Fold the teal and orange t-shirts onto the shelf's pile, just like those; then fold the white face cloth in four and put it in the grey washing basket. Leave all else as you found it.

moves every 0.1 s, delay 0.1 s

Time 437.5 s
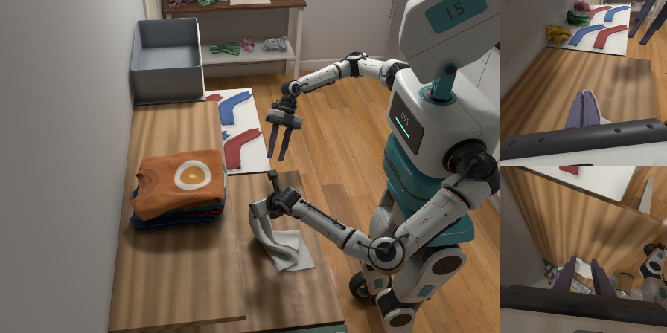C541 R525774578476572435590541512036e607718657 L503779523464571561586500551004e585730435

L487516510
L490512508500498500500
L494507505
L497503502
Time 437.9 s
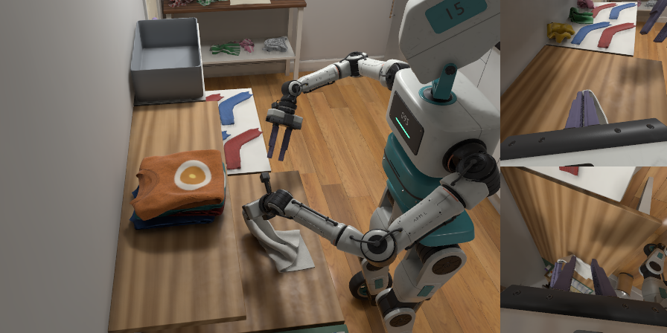C541 R525774578476572435590541512036e607718657 L498784527463571560585500553004e583731441

hold
hold
hold
hold
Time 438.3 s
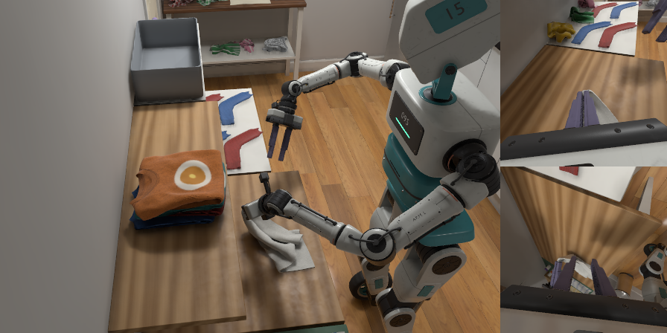C541 R525774578476572434590541512036e607718657 L498785527463571560585500553004e583731442

hold
hold
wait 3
R500501500502499501500
R500501499503497503500
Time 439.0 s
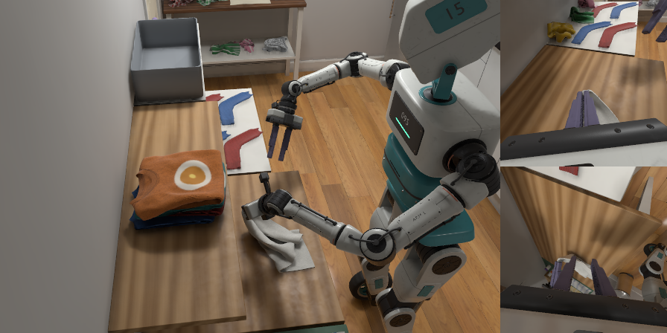C541 R525774578476572435590542513036e607718657 L498785527463571560585500553004e583731442

R501501498504495504500
R502501496506494504500
R502502494508492505500
R502502493508492506504
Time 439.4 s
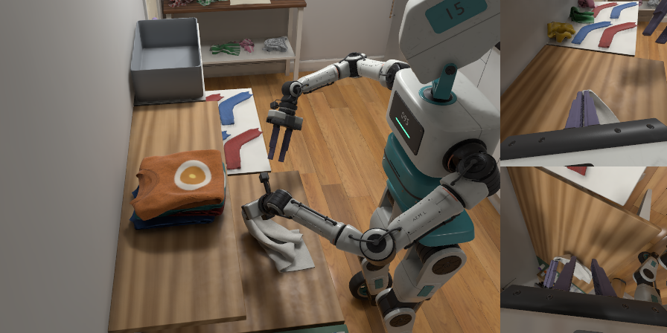C541 R526774576477576440585546526036e605719656 L498785527463571560585500553004e583731442

R503502492508492506500
R503502490509491506500
R503502489509491506500
R502501489508492506500
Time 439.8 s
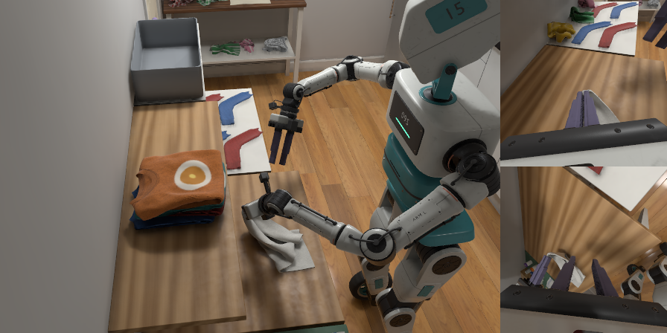C541 R527775572477582447576549543040e602722653 L498785527463571560585500553004e583731442

R503501488508492506500
R505502487508491506504
R505502486508491506500
R504502486508491506500
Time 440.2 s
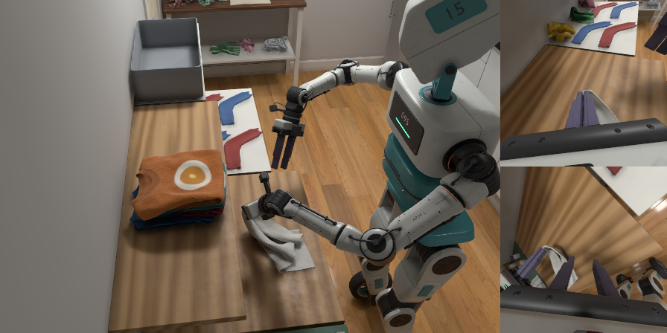C541 R529776567476586455564549559044e597725650 L498785527463571560585500553004e583731442

R504502485508492506500
R504502484508492506500
R504502485508491506500
R504502485508491506504
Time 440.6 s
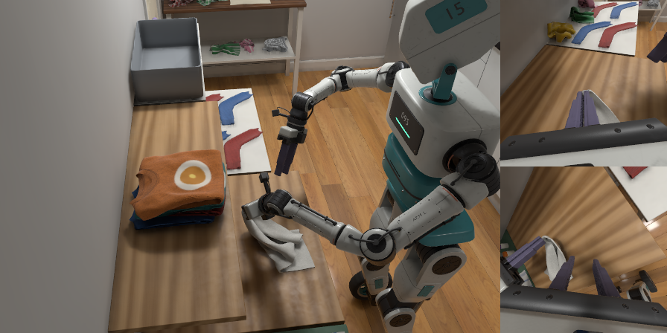C541 R530777559473589463549545574044e592729645 L498785527463571560585500553004e583731442

R505502484509492505500
R506502482509492505500
R505502482508491506500
R505502482508491506500
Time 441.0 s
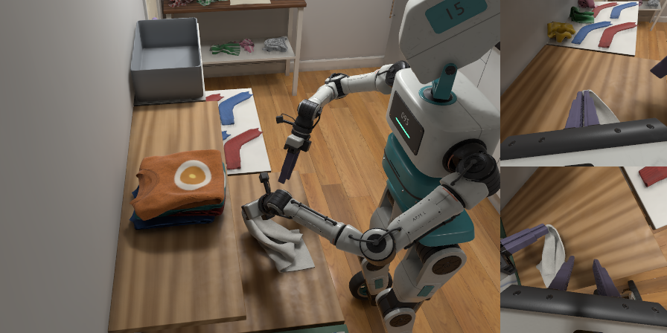C541 R532778552470591471537539584048e585733637 L498785527463571560585500553004e583731442

R506503480508492506500
R507505478508492506500
R507506477508491506500
R508507477508491506500
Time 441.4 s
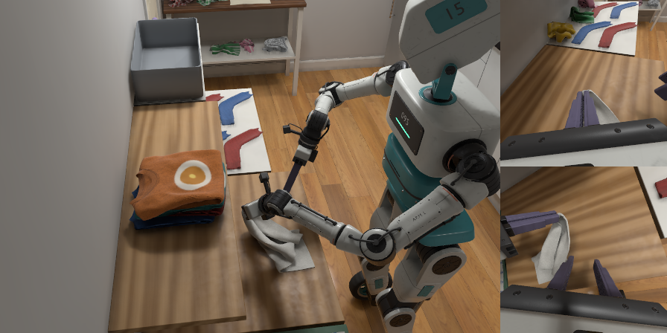C541 R535780543465591478522531593048e579737627 L498785527463571560585500553004e583731442

R508508475508491506500
R508509473508491506500
R508510472508492506500
R509511470508492506500e486501467
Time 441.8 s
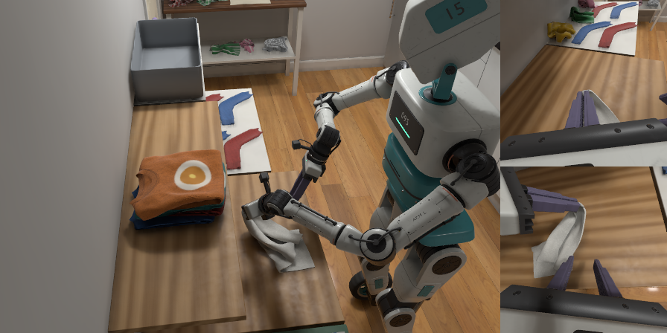C541 R539785529458590485505518598048e574741613 L498785527463571560585500553004e583731442

R509511468508491506500e480491466
R510512467508491506500e479487463
R510511468507492505500e481485462
R509509471506493504506e484484464
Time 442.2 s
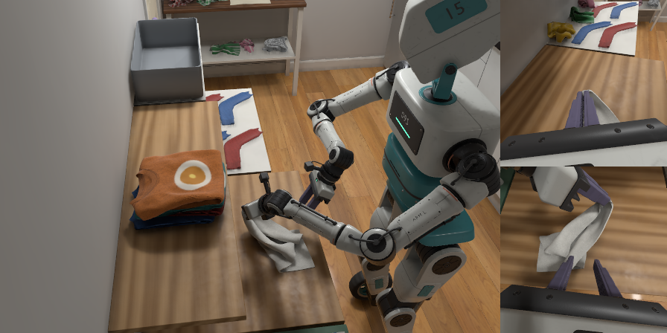C541 R543789515452587491491505599048e565736597 L498785527463571560585500553004e583731442

R507507479505495503500e489488473
R505505487503496502500e494492482
R502502494501498501500
hold
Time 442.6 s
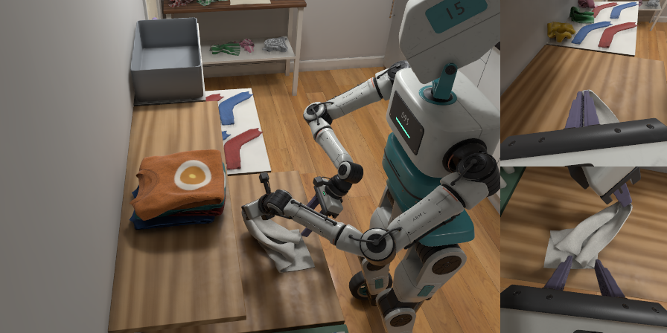C541 R544791510450586492486501599054e562732588 L498785527463571560585500553004e583731442

hold
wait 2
R499502500500500498500e498496500
R497504500501501496500e495492499
R494508500501502492500e494490497
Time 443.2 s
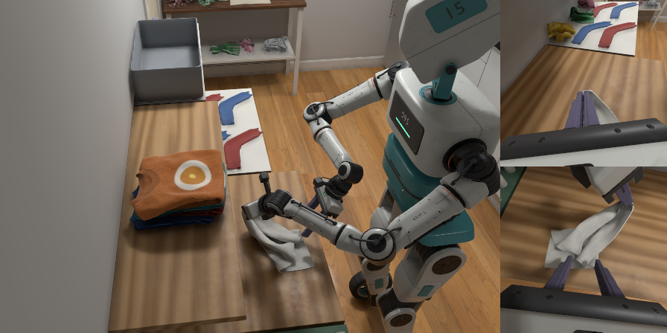C541 R544792510452587493487501599054e561730588 L498785527463571560585500553004e583731442

R494511499501503489506e496493497
R495512500501504489500
R498514500502504489500
R499516500501502493500
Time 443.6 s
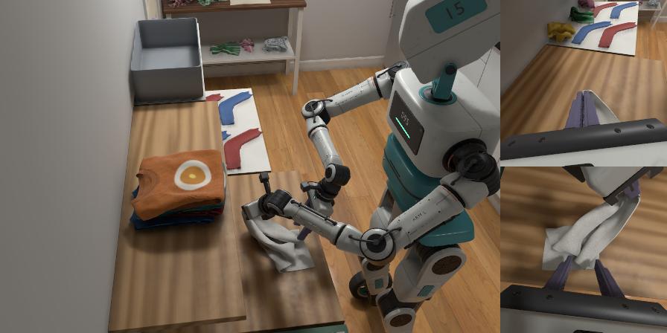C541 R542797510465594497492500600054e560729586 L498785527463571560585500553004e583731442

R499515500
R500512501
R500508500
R500504500
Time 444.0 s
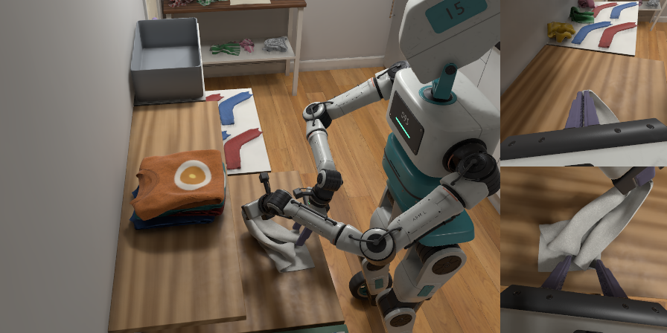C541 R541803510469595498493500600060e561731586 L498785527463571560585500553004e583731442

R500501500
hold
hold
R500502499500500500492
R500503499500500500483
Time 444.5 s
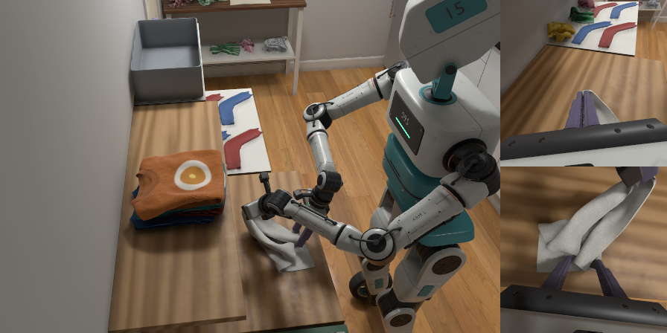C541 R541803510469595497493500600060e561731586 L498785527463571560585500553004e583731442

R500502498
R500501498500500500477
R500501499
R500502499500501500500
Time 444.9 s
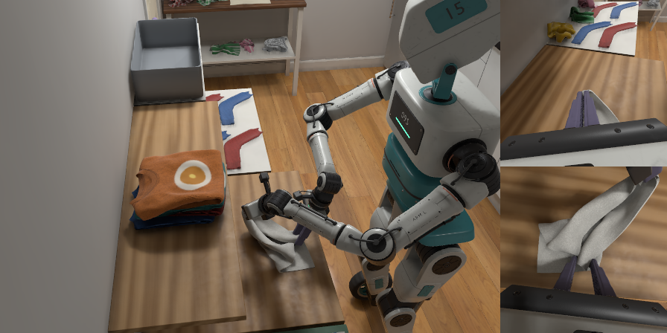C541 R541804509469595497493500600034e562732585 L498785527463571560585500553004e583731442

hold
hold
R500499500500500500490
R500499499500500500490
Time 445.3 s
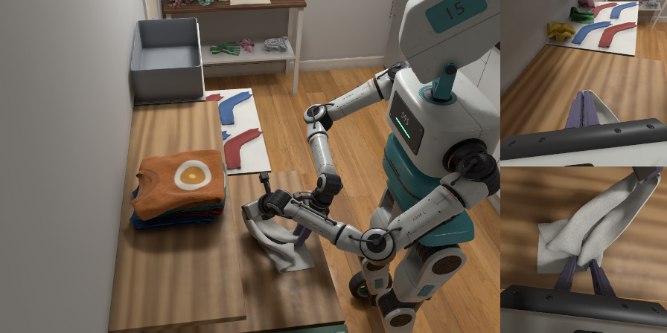C541 R541805509469595498494500600025e562732585 L498785527463571560585500553004e583731442

R500500499
hold
R500500500500500500492
hold
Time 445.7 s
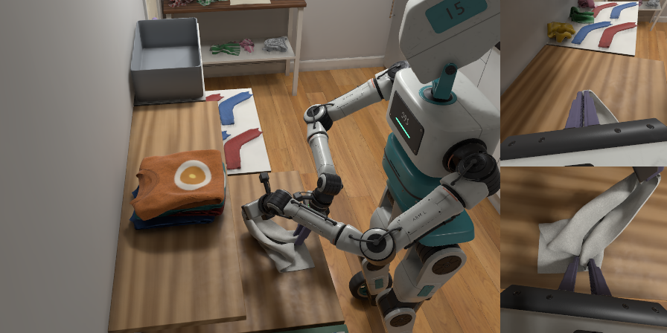C541 R541805509469595498494500600016e562732584 L498785527463571560585500553004e583731442

hold
hold
R500501499500500500493
hold
hold
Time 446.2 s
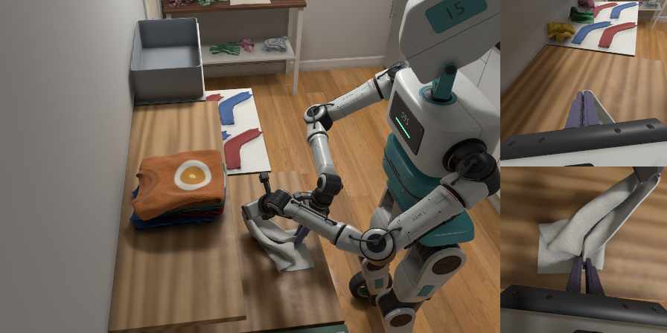C541 R541805509469595498494500600009e562732584 L498785527463571560585500553004e583731442

R501500500500500500495
hold
R500500499
hold
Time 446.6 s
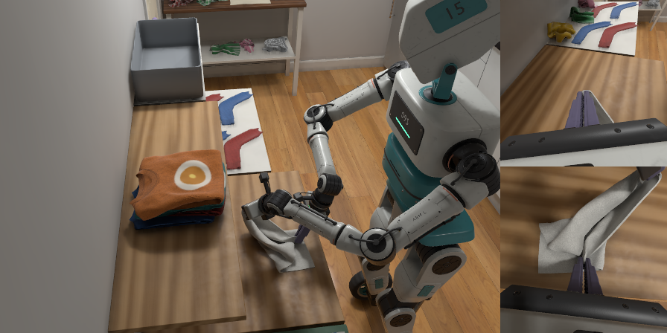C541 R542805509469595498494500600005e562732584 L498785527463571560585500553004e583731442

R500500500
hold
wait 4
R500499504500498500500 L499499500
R500497508500495501500 L498499500
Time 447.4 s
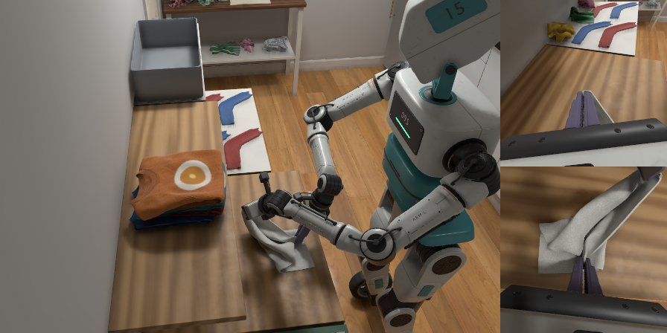C541 R542805509469595498493500600005e562732585 L498785527463571560585500553004e583731442

R501495512499492501500 L498498499
R501493516499490502500 L498497498
R501491518500488502500 L498496496500499500500
R501489519500487502500 L499496495
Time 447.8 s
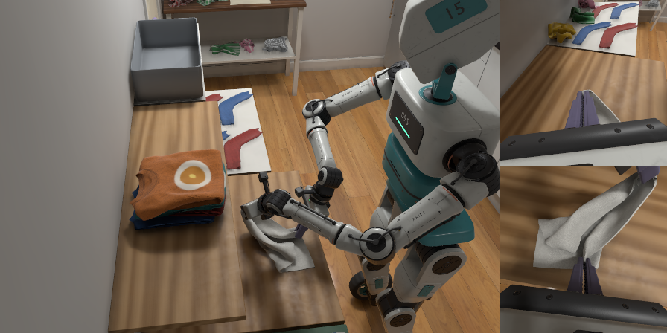C541 R542802515467594492480501598005e561729595 L497784526463571560585500553004e583730442

R501488518500487502500 L500495494
R500489518500487502500 L500495493
R499488516499487502500 L501494492501500500500
R498485515499487502500 L502493491
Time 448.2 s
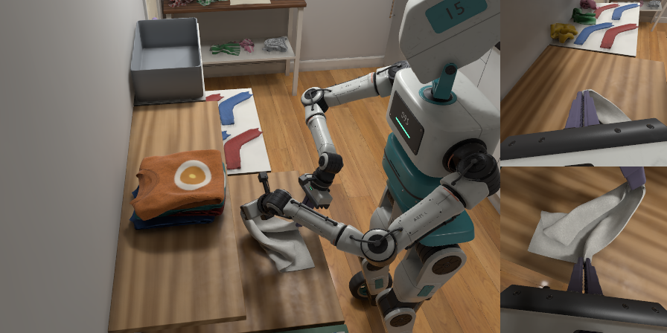C541 R542797523466593485461500592005e561724608 L497781523462571559584500554004e584730439

R498483516499487502500 L503492489500501500500
R498482516499487501500 L504491487500502500500
R498480515499487501500 L506490484500502500500
R498479515499487501500 L509489482500502500500
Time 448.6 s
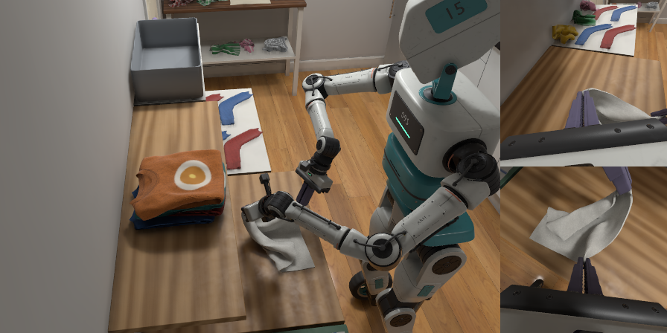C541 R541789530467592477443501582005e563717621 L499778518463571561585499552004e586729434

R499479514499488501500e507478526 L510487480500502500500
R498478513499488501500 L511487479500502500500
R498478511499487501500 L511487480500502500500
R499479509499487501500 L511487481500503499500e509492482
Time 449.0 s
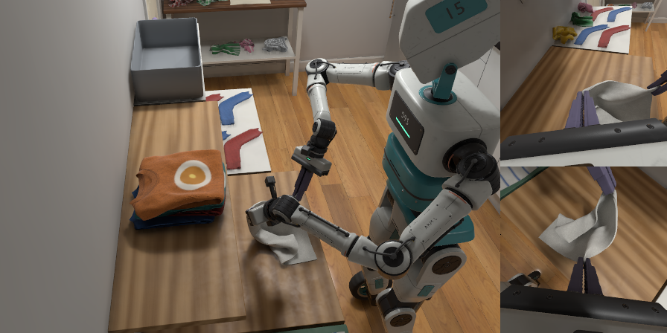C541 R540779536471590469429501570005e567708632 L503772508464571561586500550004e590727425

R499479507499488501500 L511487484500503499500e507490484
R500480505499489501500 L512487486500503500500
R501481504499490500500 L513487487499504500500
R502481504499490500500 L514486487499504499500
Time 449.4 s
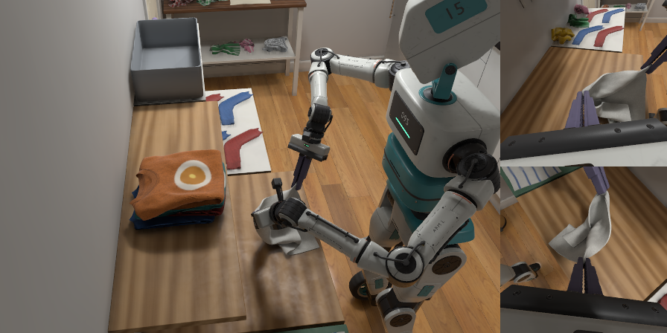C541 R540770538475589463417501556005e571702638 L508766501467571562588500547004e594723418

R503481504500490500500 L515484488499504499500
R503481504500490500500 L517483489499504499500
R503481504499490501500 L518483489499505499500
R503482504499491500500 L519483490499505499500
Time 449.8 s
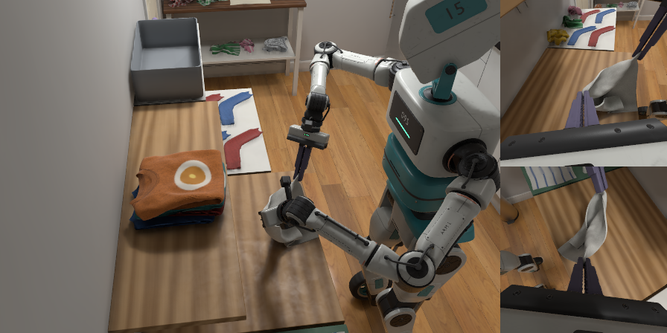C541 R541761540481589458410500543005e573698641 L516759496471572563591500542004e598719413

R503482503499491500500 L520483492499504499500
R504483502500490500500 L521484492499504499500
R503483502500490500500 L520485493499505499500
R501483502499490500500 L519486493499505500500
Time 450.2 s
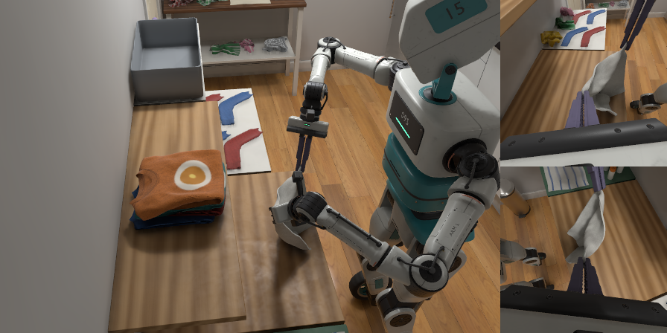C541 R543753541487588455404500529005e575695643 L525751492476574563593500536004e602716408

R501484502499490500500 L519487494499505500500
R501483502499491500500 L519487496499505499500
R500484502499491500500e500492501 L519487497499505499500
R500484501499491500500 L520487497499505499500
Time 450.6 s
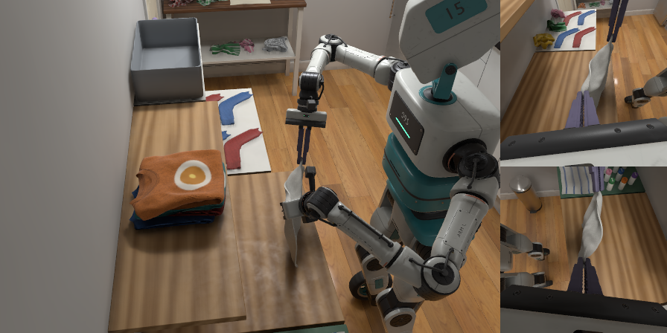C541 R543746542493588452401501515005e576693644 L533745489480575564596500529004e605713404

R501485501499491500500 L521487497500505499500
R502486502499491500500 L521487498500505500500
R501486502499491500500 L522487499499505500500
R500486502499491500500 L523486500499505499500e507491494
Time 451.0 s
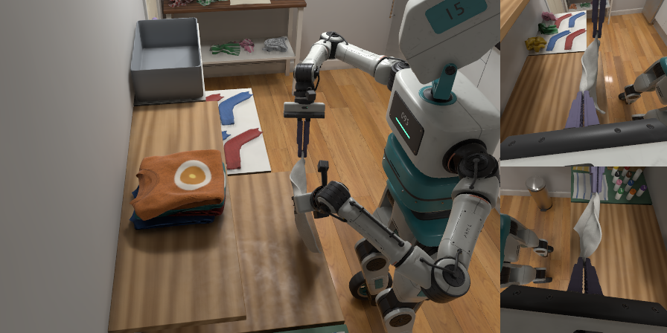C541 R544739543500587451400501501005e576691644 L542739488485575564597500523004e609711401

R501487501500491500500 L522487499499504499500e507490494
R501489501500492500500 L520489499499504499500
R501492501499494500500 L515492500500504500500
R500495500499496500500 L509495501
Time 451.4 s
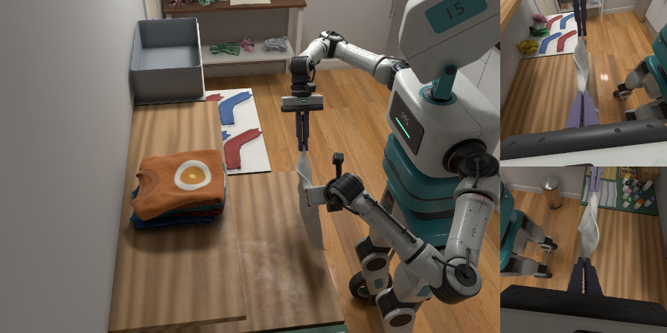C541 R544733543506586450401500488005e574690643 L552734488489576564599500517004e612707399

R500498500 L505498501500501499500
hold
hold
R500500500 L500500500
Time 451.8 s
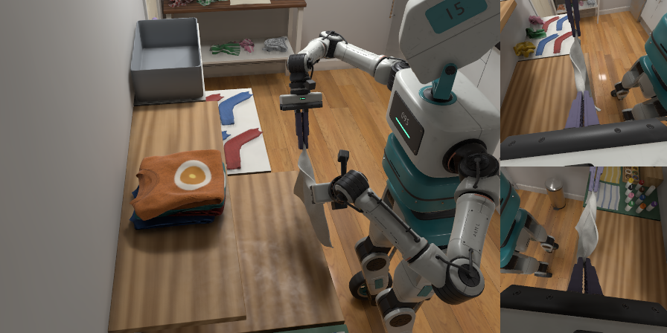C541 R544733543507586450401500486005e574690642 L553733488490576564599499516004e612707399

hold
hold
hold
hold
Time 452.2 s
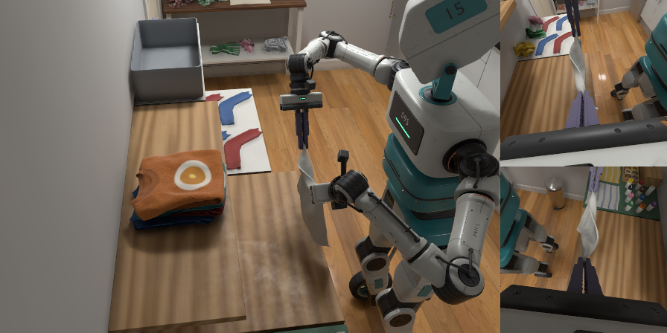C541 R544733543507586450401500486005e574690642 L553733488490576564599499516004e612707399

hold
hold
hold
hold
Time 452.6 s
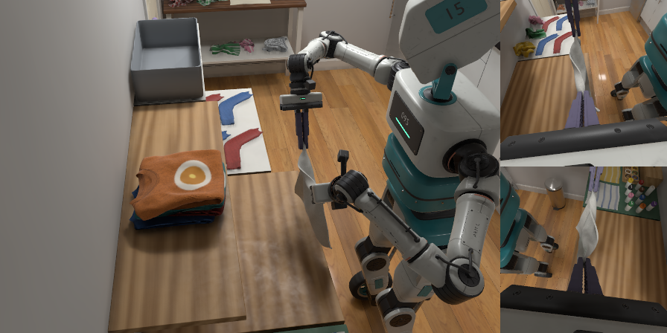C541 R544733543507586450401500486005e574690642 L553733488490576564599499516004e612707399

hold
hold
hold
hold
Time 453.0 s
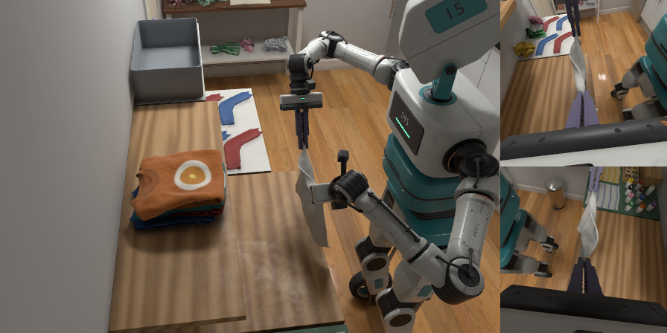C541 R544733543507586450401500486005e574690642 L553733488490576564599499516004e612707399

hold
hold
hold
hold
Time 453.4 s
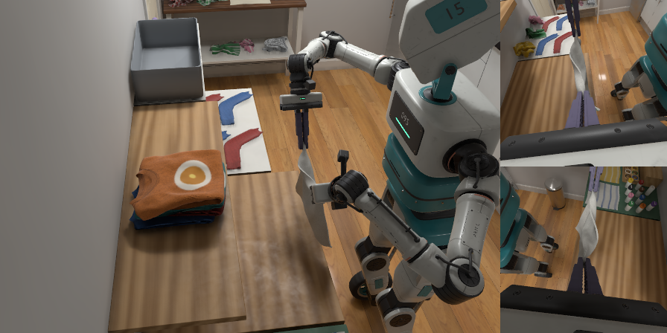C541 R544733543507586450401500486005e574690642 L553733488490576564599499516004e612707399

hold
hold
hold
hold
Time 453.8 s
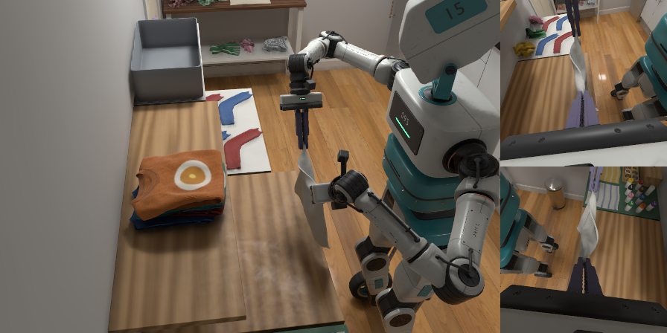C541 R544733543507586450401500486005e574690642 L553733488490576564599499516004e612707399

hold
hold
hold
hold
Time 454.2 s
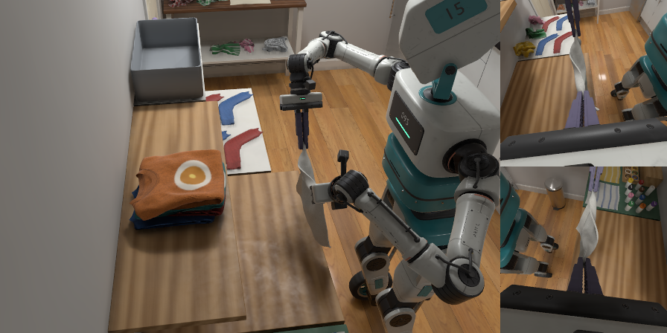C541 R544733543507586450401500486005e574690642 L553733488490576564599499516004e612707399

hold
hold
hold
hold
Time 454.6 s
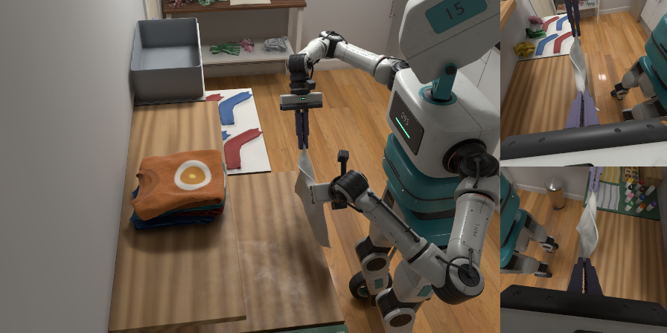C541 R544733543507586450401500486005e574690642 L553733488490576564599499516004e612707399

hold
hold
hold
hold
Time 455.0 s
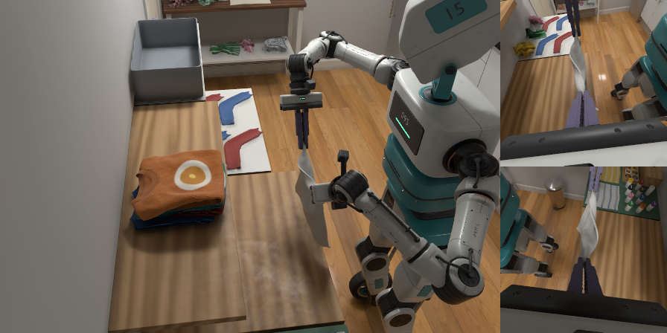C541 R544733543507586450401500486005e574690642 L553733488490576564599499516004e612707399

hold
hold
hold
hold
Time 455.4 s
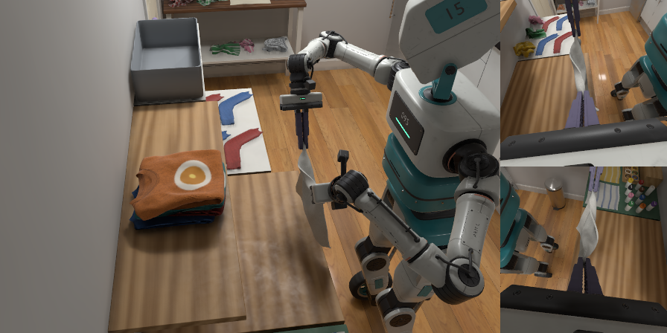C541 R544733543507586450401500486005e574690642 L553733488490576564599499516004e612707399

hold
hold
hold
hold
hold
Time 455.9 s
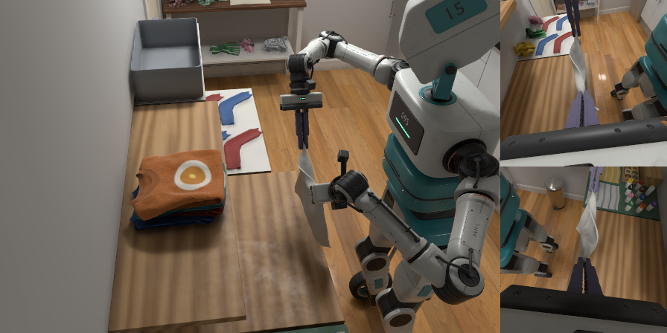C541 R544733543507586450401500486005e574690642 L553733488490576564599499516004e612707399

hold
hold
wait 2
R504501501 L504501500500501501500
R509502502500500501500 L508502500
